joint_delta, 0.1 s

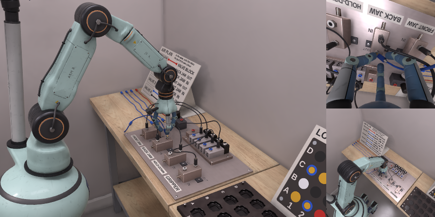R joints 8 17 112 2 42 -75, 421 -63 81, 0 0 -100, 42 91 0, 25, tips 0 -19 147, 18 11 147, -18 11 147. Torso joints 255. Camera -279 -1015 755, 53 73 -44, 81 -59 -2

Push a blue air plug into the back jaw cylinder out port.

R498501501500498502499t500500500i500500500m500500500
